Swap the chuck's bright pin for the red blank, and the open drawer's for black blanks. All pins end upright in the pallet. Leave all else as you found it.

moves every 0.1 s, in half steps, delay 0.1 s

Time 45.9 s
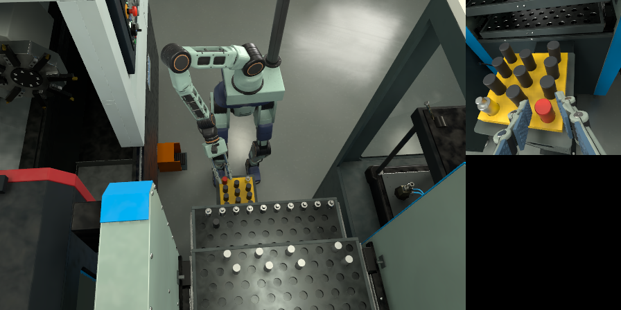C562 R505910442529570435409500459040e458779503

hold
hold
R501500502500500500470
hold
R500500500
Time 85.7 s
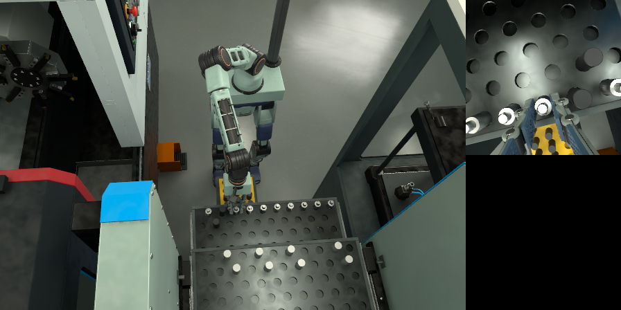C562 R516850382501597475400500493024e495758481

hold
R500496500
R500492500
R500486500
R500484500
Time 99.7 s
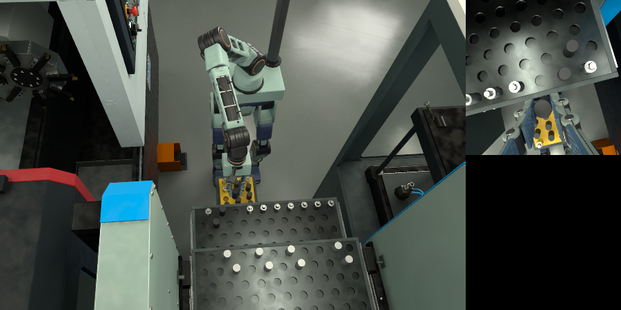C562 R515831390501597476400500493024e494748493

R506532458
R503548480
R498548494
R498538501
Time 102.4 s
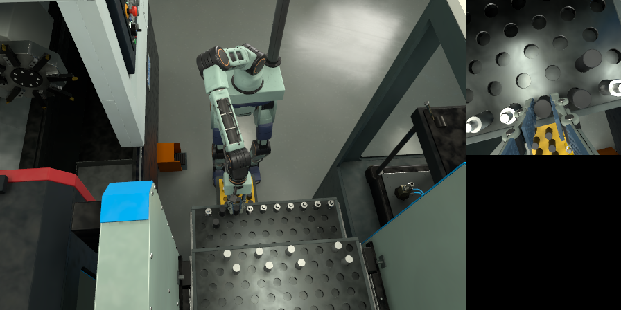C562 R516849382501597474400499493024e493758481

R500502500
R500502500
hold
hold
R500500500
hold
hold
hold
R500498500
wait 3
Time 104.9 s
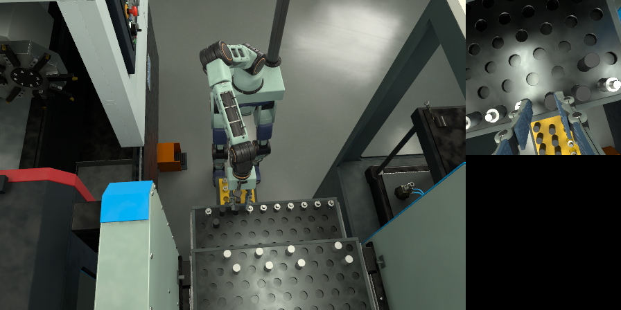C562 R521839383501596474400499493038e497754483

R541530502e508508487
R517544500
R502544499
R500534500
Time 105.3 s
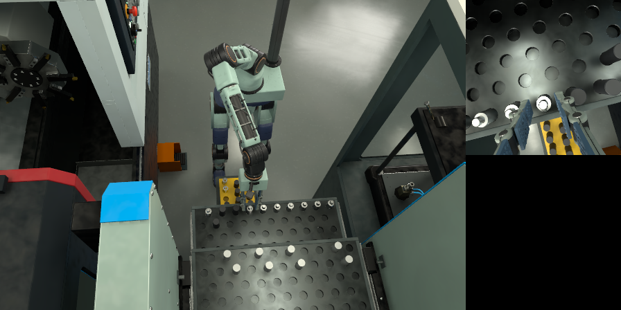C562 R529845383501597474400499493038e500755480

R500520500
R499512498
hold
hold
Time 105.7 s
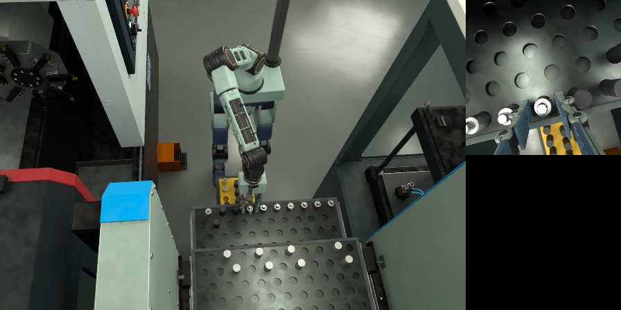C562 R529850383501596474400499493038e499757479

hold
R500500500500500500496
R501500502
R503498501500500500477
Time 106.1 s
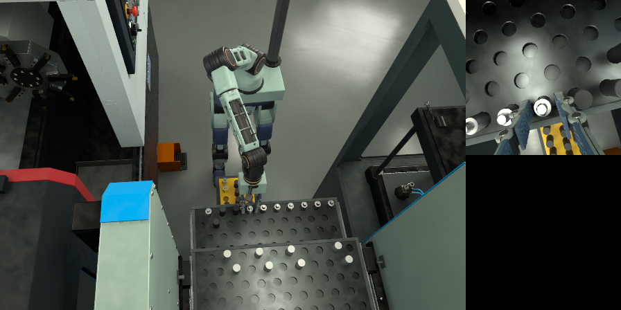C562 R529851383501596474400499493034e499757479

hold
hold
hold
hold
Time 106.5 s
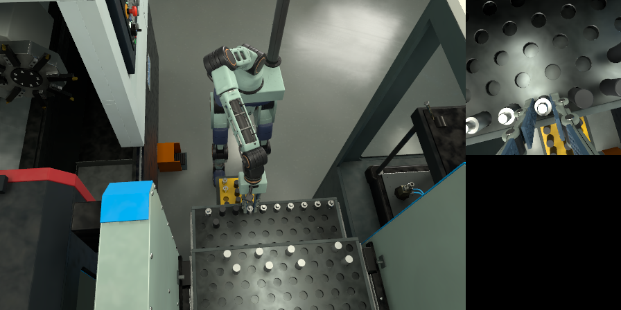C562 R530850383501596474400499493024e499757479

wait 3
R500496500
R500492500
R500486500
R500482500
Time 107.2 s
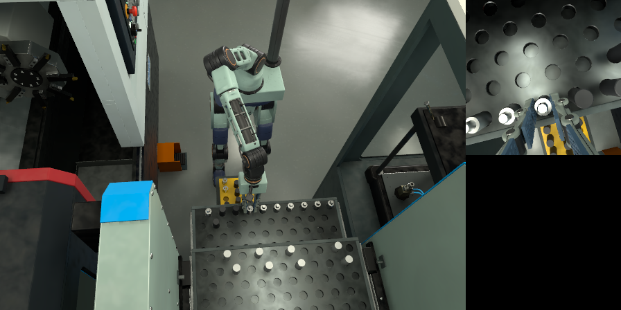C562 R530850383501597474400499493024e499756479

R500476500
R501470502
R501460502
R499454504
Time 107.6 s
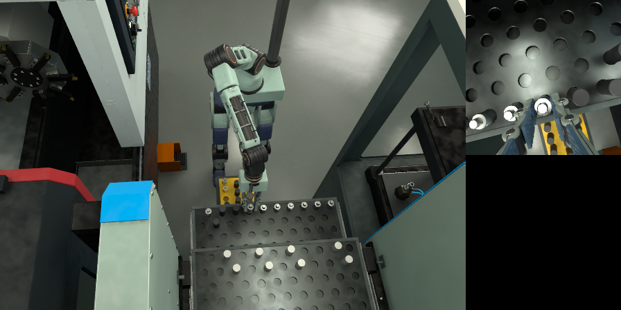C562 R530845383501596474400499493024e500755480

R496458518
R491464539
R483478565e483464559
R473496581502498499500
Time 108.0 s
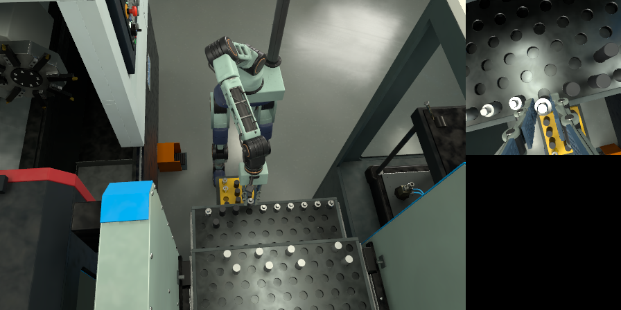C562 R529836388501596474400499493024e501750486

R470514585
R474526577
R477542561
R476560547
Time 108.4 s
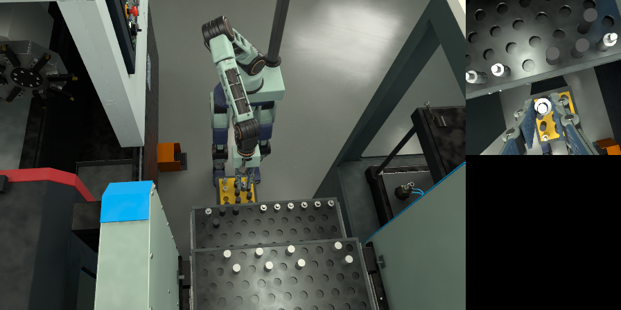C562 R523838405502596473400499492024e498742501

R474574535
R475582526
R476588521e476522479
R478588521
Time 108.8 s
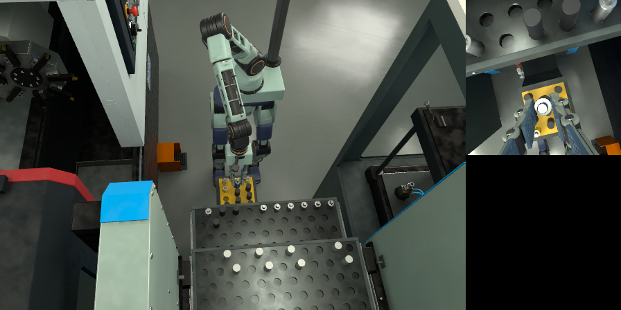C562 R517854413502597474400500492024e495742503

R478588521
R478590521
R477588519
R477588519
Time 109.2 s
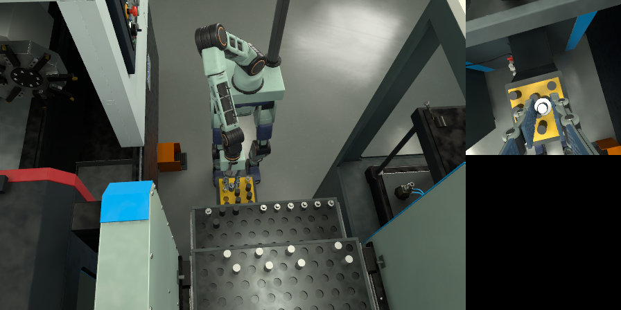C562 R512874417502597474400500492024e491748496

R483588512e496536453
R492588507
R495580504
R498566501
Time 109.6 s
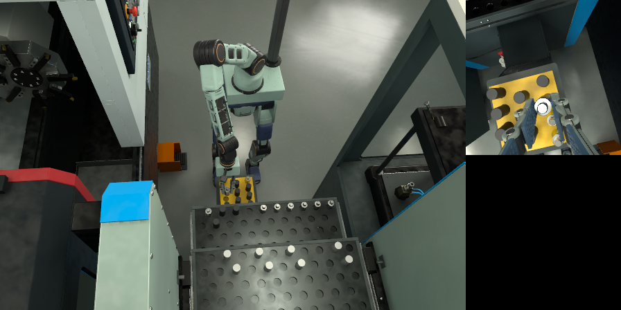C562 R509894420502597474400500492024e491756486

R498550501
R499538503
R501524502
R501512502
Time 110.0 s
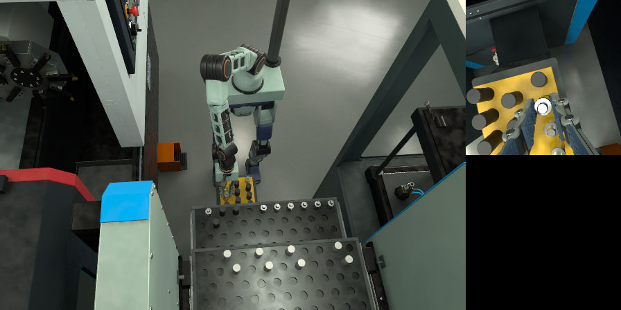C562 R508906420502597474400500492024e497761476

R498504501500500500500
R498500501
hold
hold
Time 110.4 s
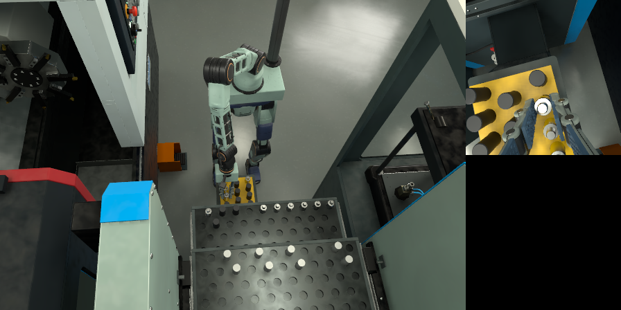C562 R508908420502597474400500492024e498762474

hold
R500500500
R500504500
R500504500
R498504501
